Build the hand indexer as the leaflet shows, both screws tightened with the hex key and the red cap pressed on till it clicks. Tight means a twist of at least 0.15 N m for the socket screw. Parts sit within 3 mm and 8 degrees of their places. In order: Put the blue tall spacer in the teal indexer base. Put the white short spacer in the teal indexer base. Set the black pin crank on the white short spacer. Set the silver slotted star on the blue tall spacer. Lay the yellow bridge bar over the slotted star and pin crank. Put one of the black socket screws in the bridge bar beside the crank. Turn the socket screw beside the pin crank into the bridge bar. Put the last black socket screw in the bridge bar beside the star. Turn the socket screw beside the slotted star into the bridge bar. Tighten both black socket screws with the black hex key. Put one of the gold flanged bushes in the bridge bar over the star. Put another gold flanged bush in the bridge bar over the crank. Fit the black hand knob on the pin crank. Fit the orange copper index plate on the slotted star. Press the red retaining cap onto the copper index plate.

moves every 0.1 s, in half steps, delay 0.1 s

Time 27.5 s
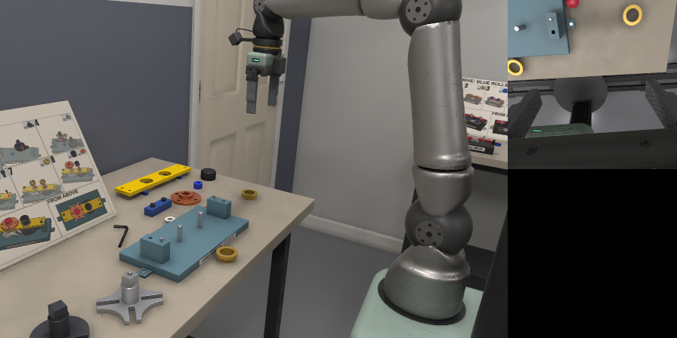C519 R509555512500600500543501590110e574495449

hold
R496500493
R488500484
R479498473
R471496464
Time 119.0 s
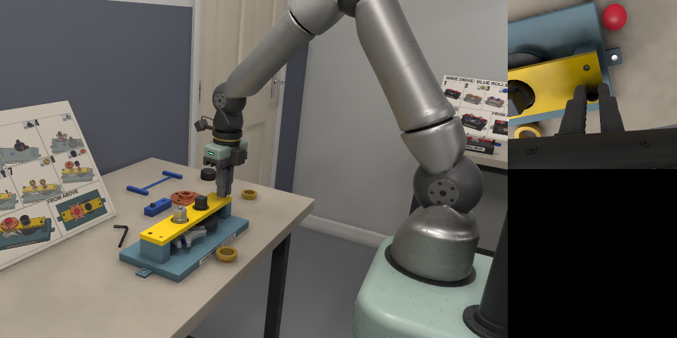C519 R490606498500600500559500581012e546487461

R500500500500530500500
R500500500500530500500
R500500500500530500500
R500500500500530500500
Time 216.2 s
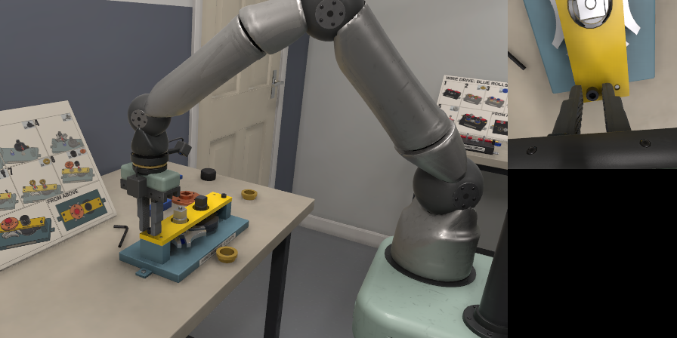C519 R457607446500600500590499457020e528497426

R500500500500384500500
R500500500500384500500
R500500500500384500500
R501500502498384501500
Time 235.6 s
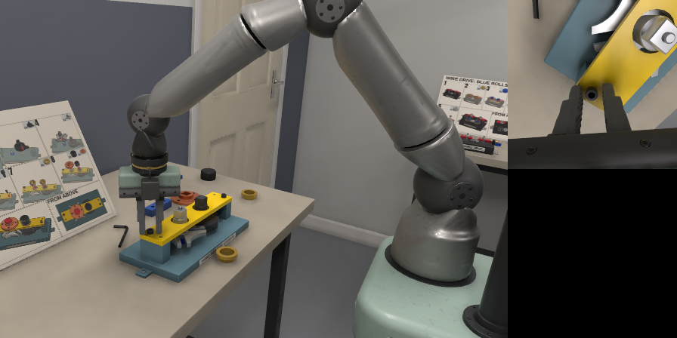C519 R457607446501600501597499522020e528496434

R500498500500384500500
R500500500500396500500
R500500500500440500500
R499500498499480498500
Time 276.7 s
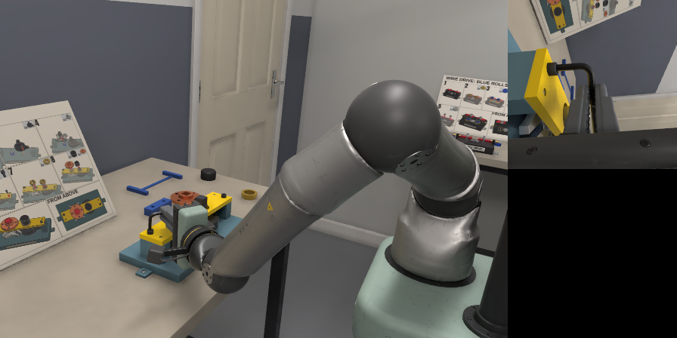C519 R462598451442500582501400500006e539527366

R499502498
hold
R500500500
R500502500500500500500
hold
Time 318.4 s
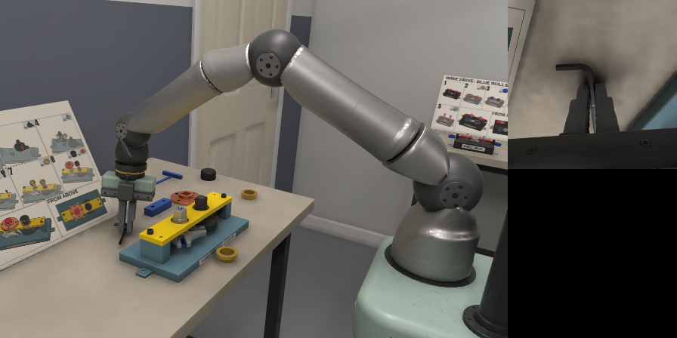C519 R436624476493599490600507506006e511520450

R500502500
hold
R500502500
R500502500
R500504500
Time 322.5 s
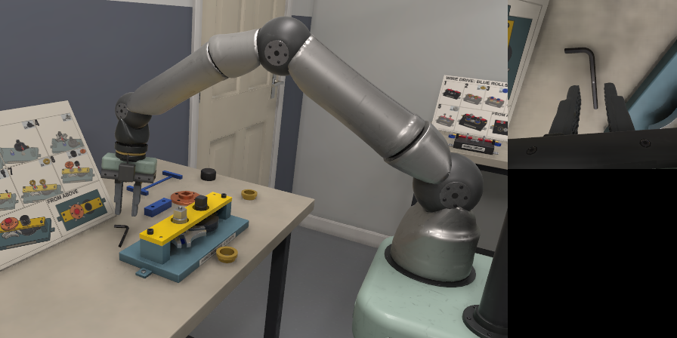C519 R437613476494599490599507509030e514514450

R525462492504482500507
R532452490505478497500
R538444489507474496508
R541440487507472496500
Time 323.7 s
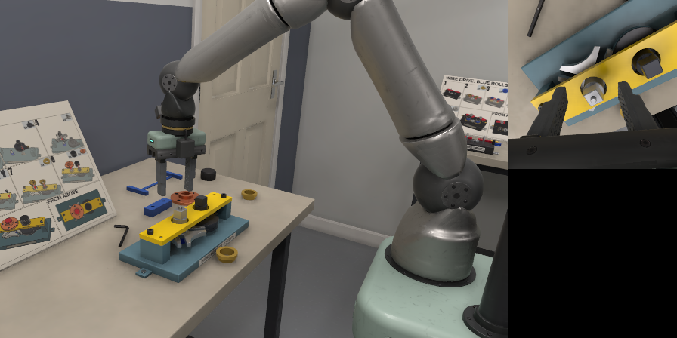C519 R467594467499600498577502564053e538488443

R559502481500472500505
R558502479500472500500
R556502480502472499500
R558502479502472499500
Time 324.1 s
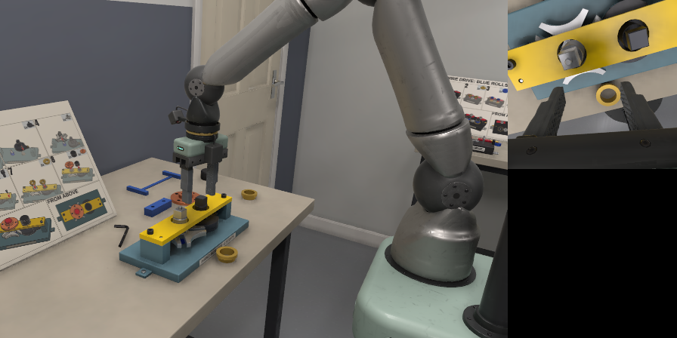C519 R480595463499600499561501579058e548483441

R556504480502472499500
R546520486500480500500
R533536489500490500503
R527544491500494500500
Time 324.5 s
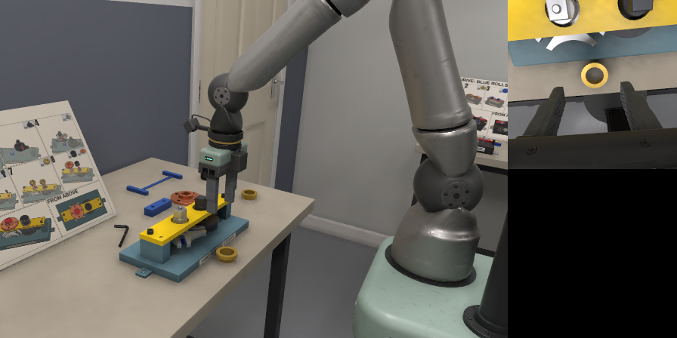C519 R490597459499600500547501588058e556479440

R524544490500494500500
R516548495
R503550498
R497546499
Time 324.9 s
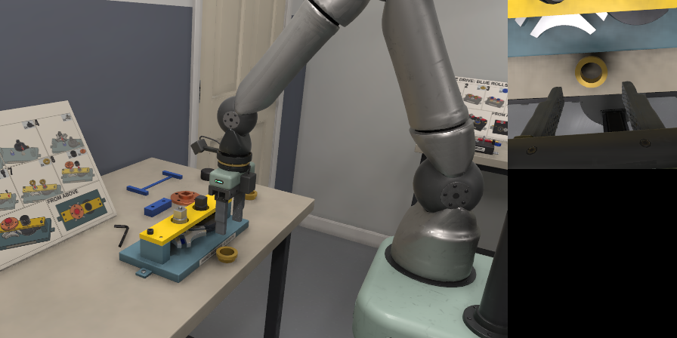C519 R495608457499600500543501590061e553480441

R499540498
R500530500
R501520502
hold
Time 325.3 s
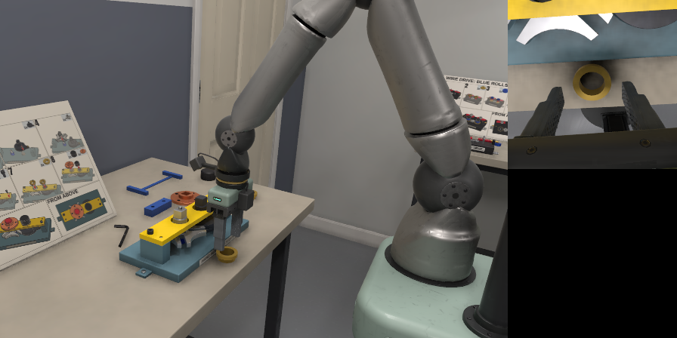C519 R494616457499600500543501590061e546484442

R500502500
hold
hold
R500504500
R500510500500498500497
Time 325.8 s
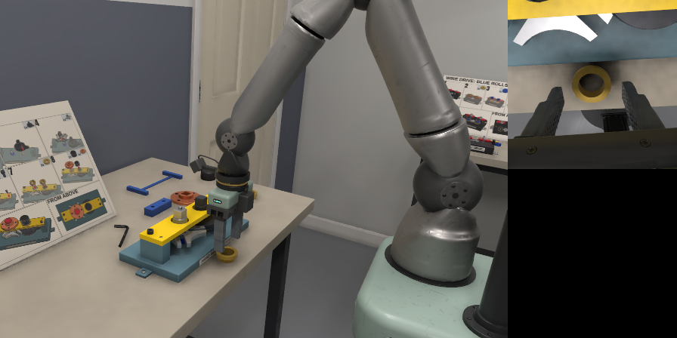C519 R495617457499600500543501590061e545484443

R502514499
R500516500501500497500
R498518501
R497518499
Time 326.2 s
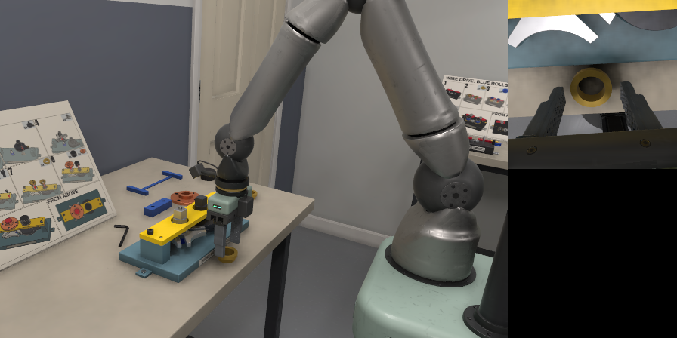C519 R495620457500600500543500590058e543486443

R500514500
R500510500500500500497
R500506500500500500497
hold
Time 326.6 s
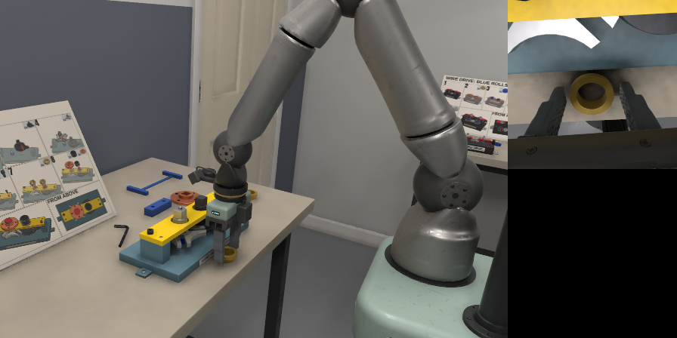C519 R494623457500600500543500590055e540488443

hold
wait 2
R500500500500500500493
hold
R500500500500500500493
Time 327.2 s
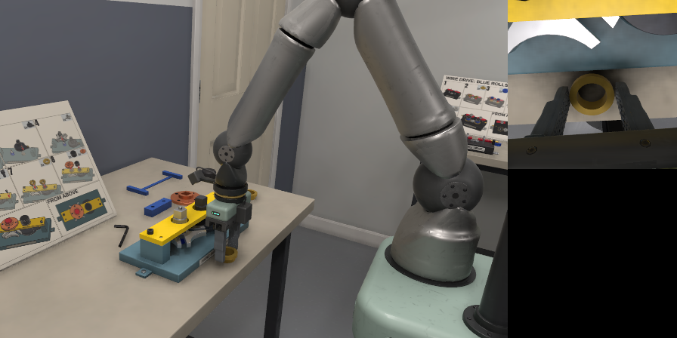C519 R494623457500600500543500590048e540488443

hold
hold
hold
R500500500500500500493
R500500500500500500504
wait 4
R500492500
R500482500
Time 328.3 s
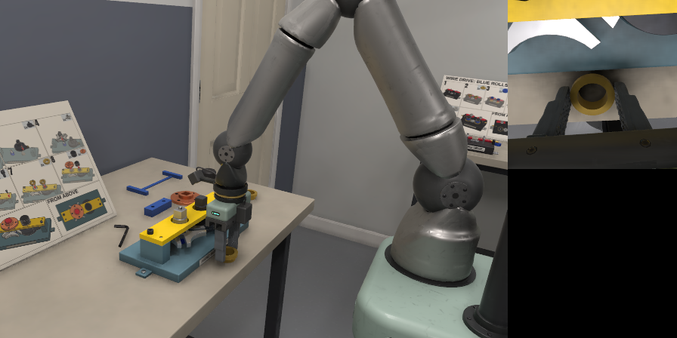C519 R494623457500600500543500590045e540488443

R500472500
R499464498
R500454500
R501446502
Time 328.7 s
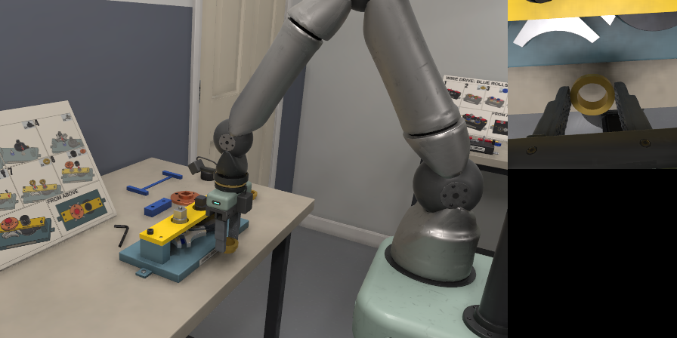C519 R494616457500600500543500590045e544485442

R493442504
R483440506
R478438506
R474440507
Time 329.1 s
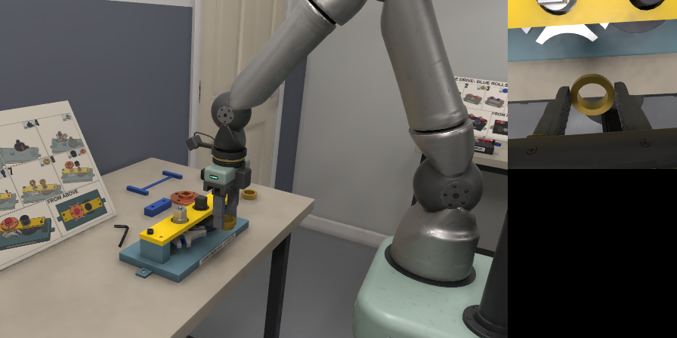C519 R492603458500600500543500590045e552481441

R454456509
R436472513
R428478516
R431480514
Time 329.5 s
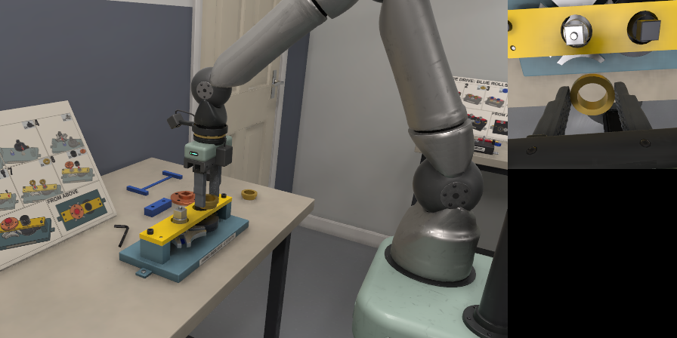C519 R481594461501600500543500590045e552481441

R442494512
R455508511
R475518506
R494522501
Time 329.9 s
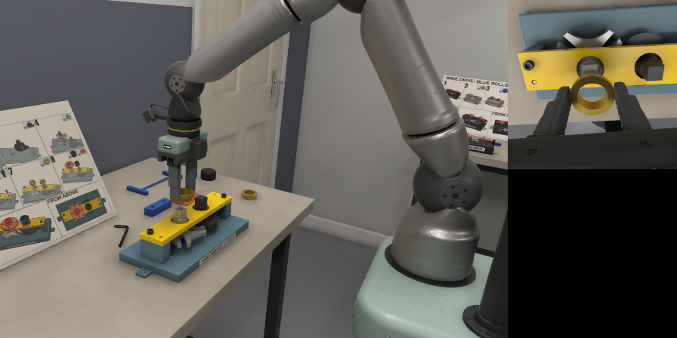C519 R470593463501600500543500590045e543486443

R500514500
hold
hold
hold
R500502500
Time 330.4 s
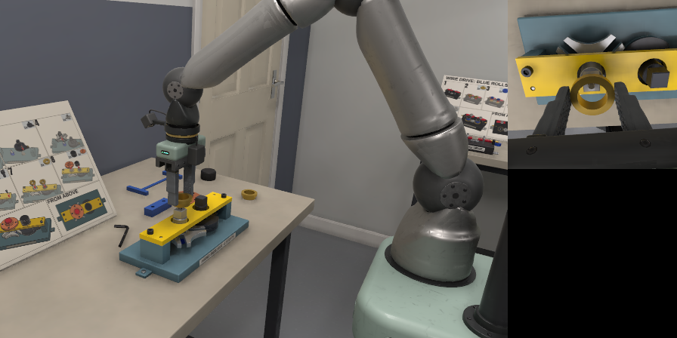C519 R469596463500600500543500590045e541487443

R497508499
R495510499
R497510499
R500510500
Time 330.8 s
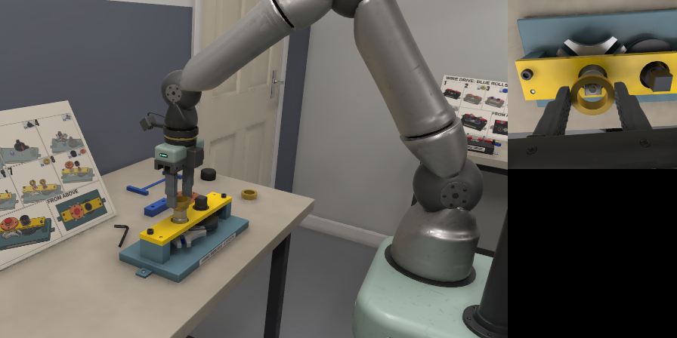C519 R468598463500600500543500590045e540488443

R500508500
R499508498
R500508500
R500508500
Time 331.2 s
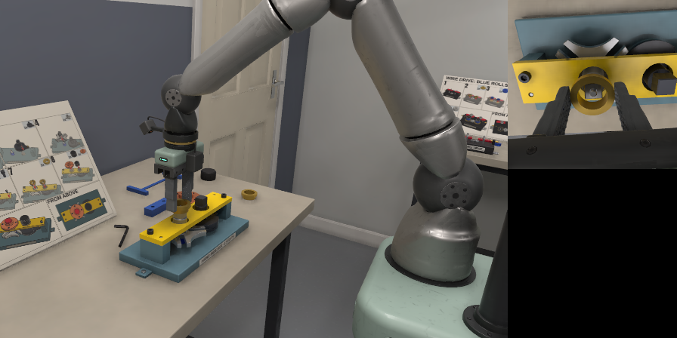C519 R468600463500600500543500590045e539488443

R500508500
R499508498
R499508498
R500506500
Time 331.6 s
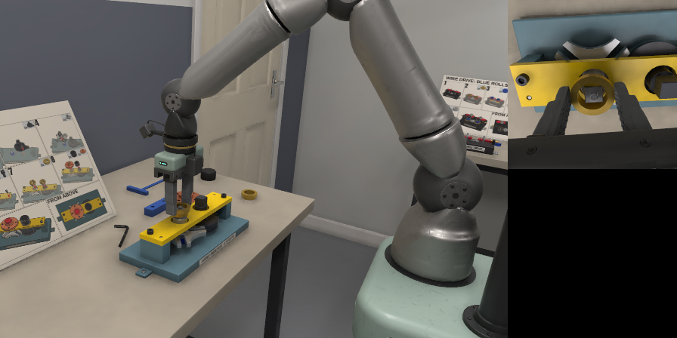C519 R468602463500600500543500590045e538489444

hold
hold
R500500500
R501502502
R501504502
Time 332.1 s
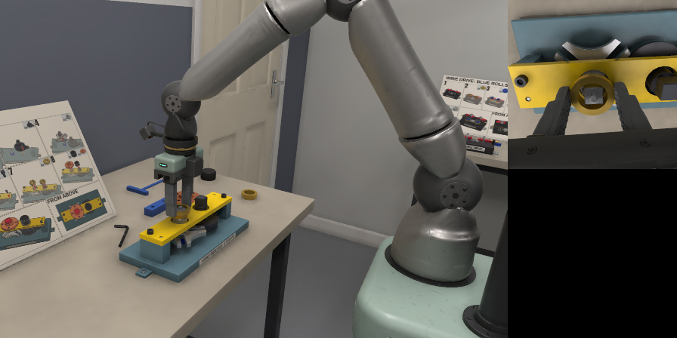C519 R468603463500600500543500590045e537489444

hold
R500502500
R500502500
R500504500
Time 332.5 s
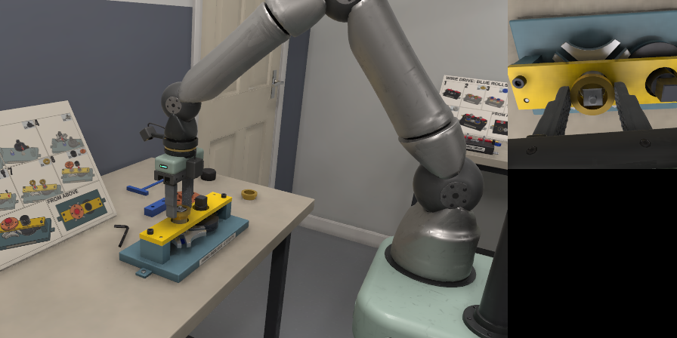C519 R468603463500600500543500590045e537490444

hold
R501502502
R501502502
R500502500
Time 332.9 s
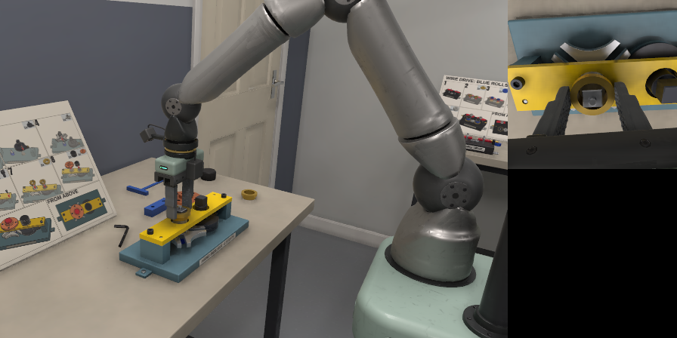C519 R468604463500600500543500590045e537490444

R500502500
R498504501
R500504500
R500502500
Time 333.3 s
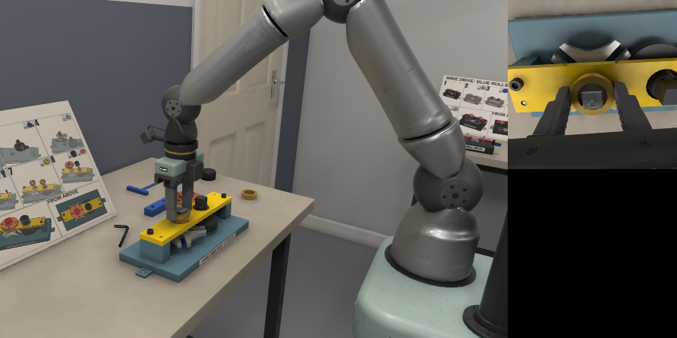C519 R468605463500600500543500590045e536490444

R500502500
R500504500
hold
R500502500
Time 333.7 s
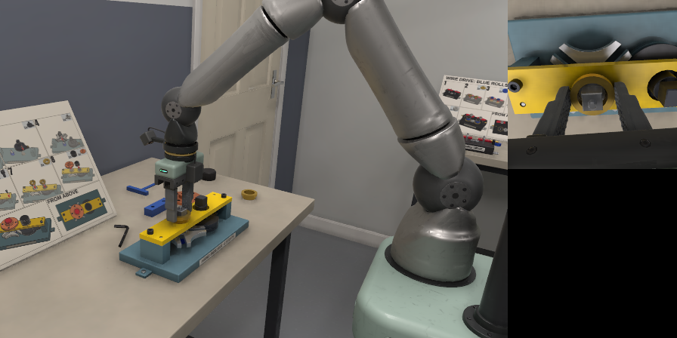C519 R468606463500600500543500590045e536490444

R502502499
R502504499
hold
R500502500
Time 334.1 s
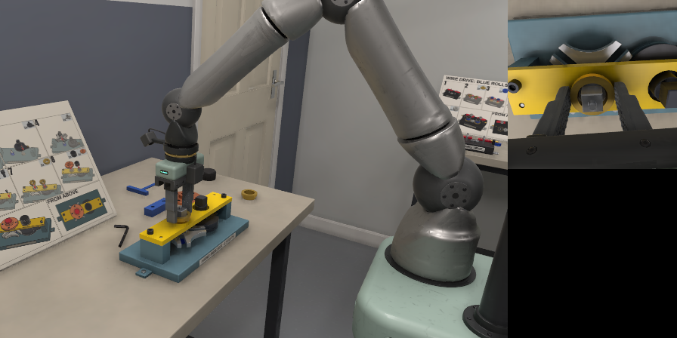C519 R468606463500600500543500590045e536490444

R500502500
R499504498
hold
R500502500
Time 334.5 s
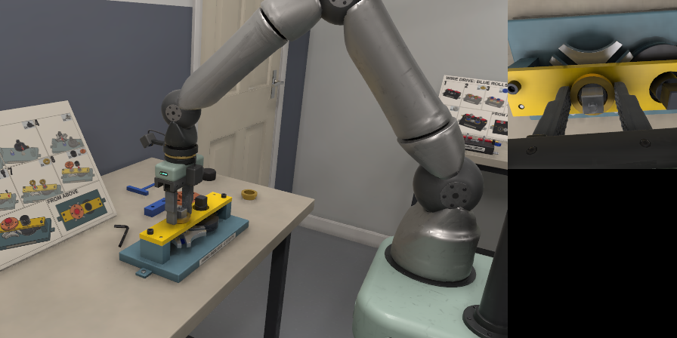C519 R468607463500600500543500590045e535491444

R500504500
hold
R500502500
R500502500
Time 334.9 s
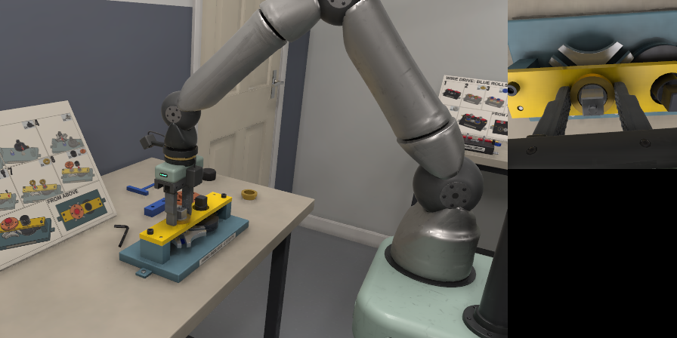C519 R468608463500600500543500590045e535491444

R500504500
hold
R500500500
R500500500500500500500
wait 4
R500500500500500500514
R500500500500500500513
hold
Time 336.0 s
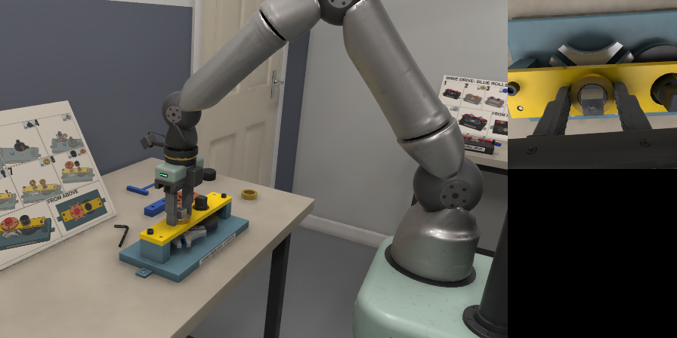C519 R468608463500600500543500590045e535491444

hold
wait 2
R500488500
R500472500
R500458500
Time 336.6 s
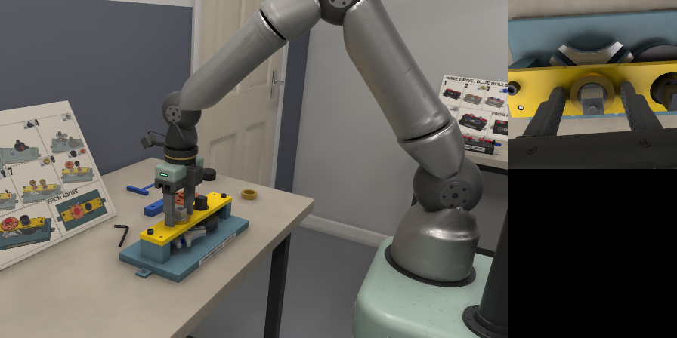C519 R468607463500600500543500590058e536491444

R501452506
R515456528
R527466552
R532484565
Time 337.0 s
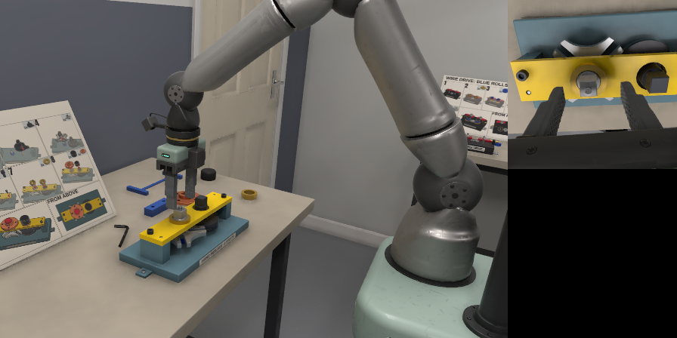C519 R469597466500600500543500590058e541487444

R533500569
R532508572
R532508572
R534508571
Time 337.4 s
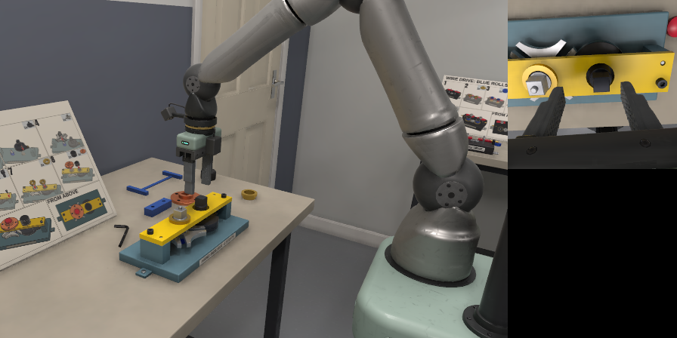C519 R477596481500600500543500590058e545486450

R534508571
R534510571
R532510572
R532508572
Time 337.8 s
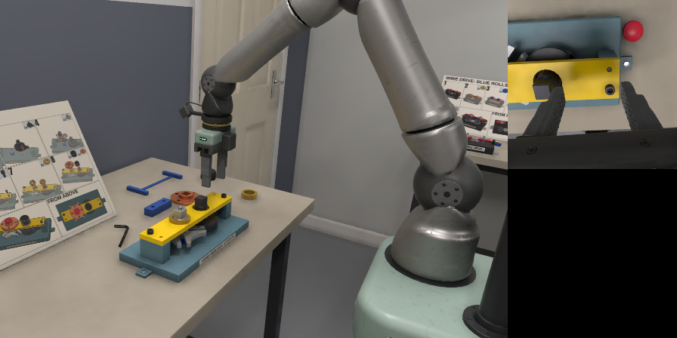C519 R483597495500600500543501590058e546486456

R534506571
R535506570
R536506572
R536506572
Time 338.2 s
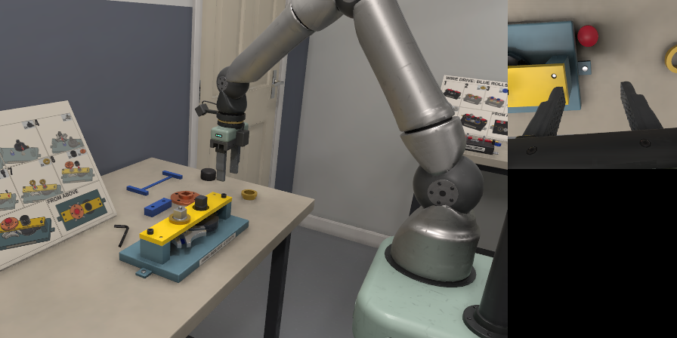C519 R491599510500600500543500590058e547488464

R534506571
R533506569
R530508566
R526520554
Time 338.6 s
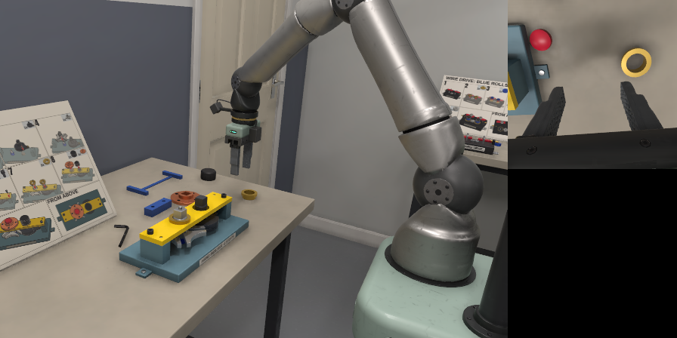C519 R499601528500600499543501590058e548491472

R520534544
R518538538
R518540534
R511544522
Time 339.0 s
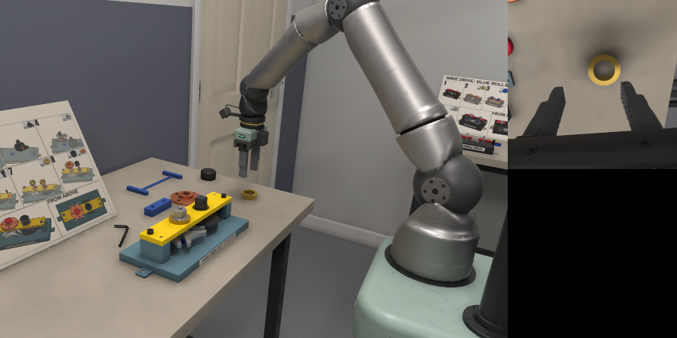C519 R505607539500600499543501590058e547495479

R502544508
R500536500
R500526500
R500512500
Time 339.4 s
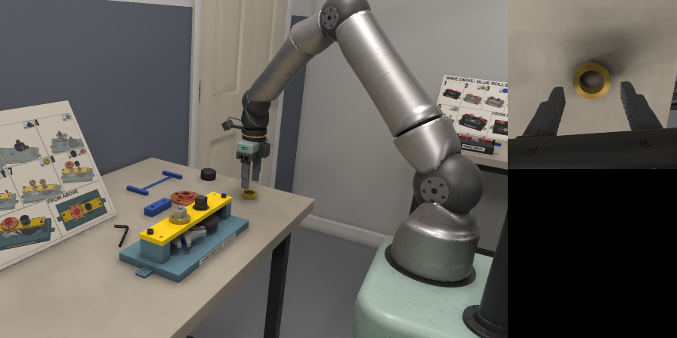C519 R506616542500600500543500590058e545500484

hold
hold
hold
R500504500
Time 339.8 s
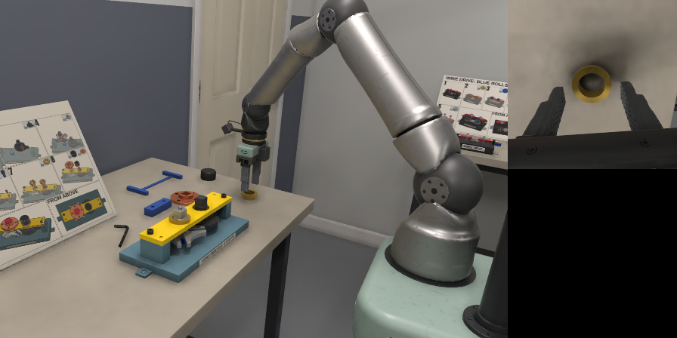C519 R506618542500600500543500590058e545501484

R500508500
R499512498
R499514498500500500497
R497516499
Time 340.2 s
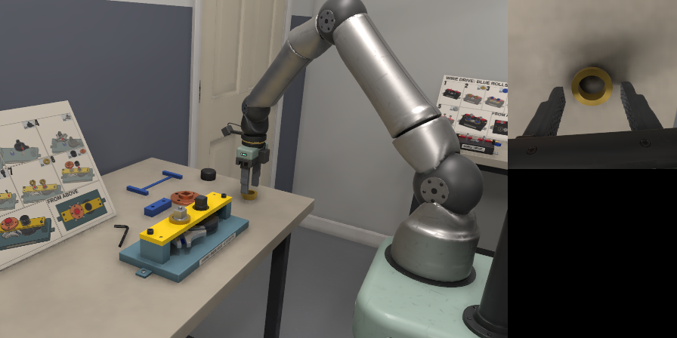C519 R506620542500600500543500590058e544501485

R498516501
R498512501
R500508500
R500504500
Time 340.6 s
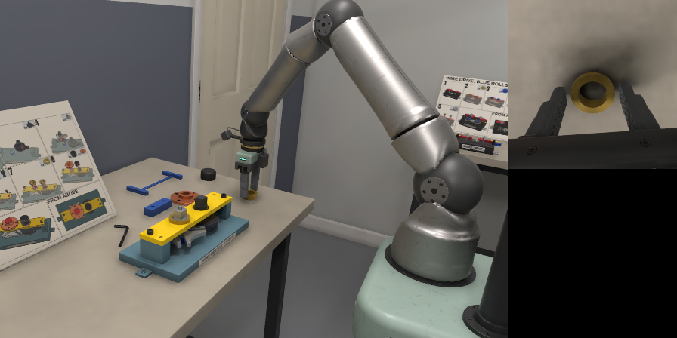C519 R506623542500600500543500590055e543503486

hold
hold
R500500500500500500493
hold
hold
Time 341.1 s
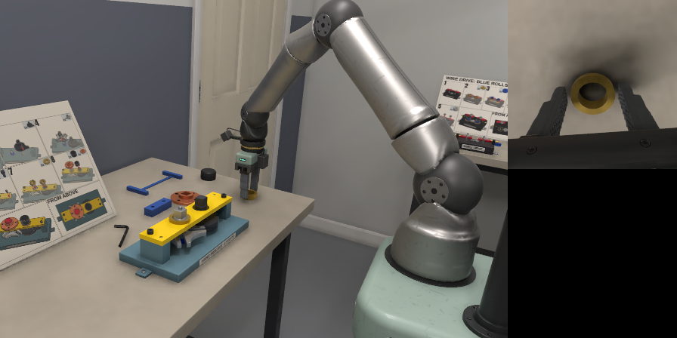C519 R506623542500600500543500590048e543503486

R500500500500500500493
hold
R500500500500500500493
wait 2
R500492500500500500504
R500482500
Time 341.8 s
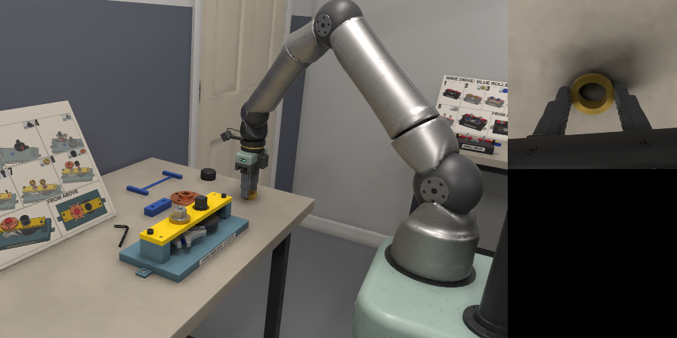C519 R506623542500600500543500590045e543503486

R500472500
R501464502
R501454502
R500448496
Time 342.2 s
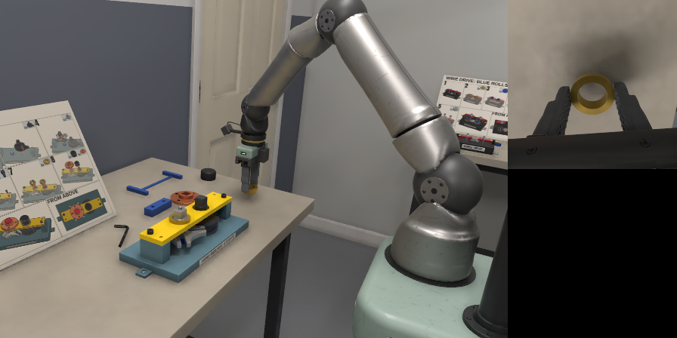C519 R506619542500600500543500590045e545501484

R492450479
R484456463
R478458455
R476456453
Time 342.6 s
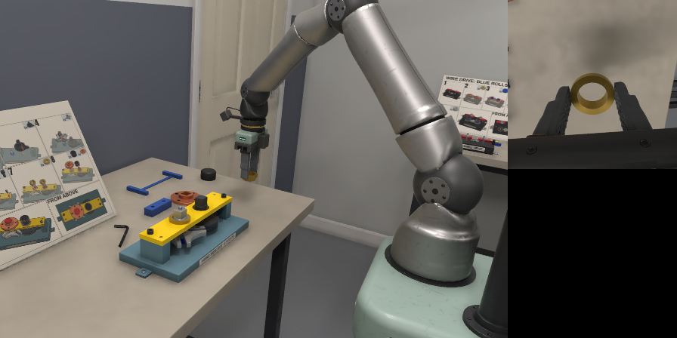C519 R504608539500600500543500590045e548495478

R479456454
R478458452
R475472447
R472488442
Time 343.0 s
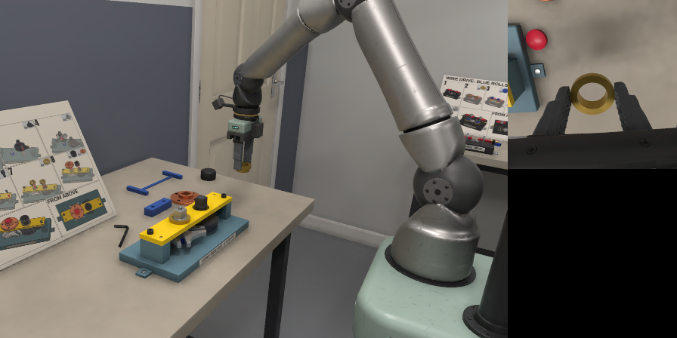C519 R499597527500600500543500590045e549489470

R471496440
R473496439
R473496439
R473494439
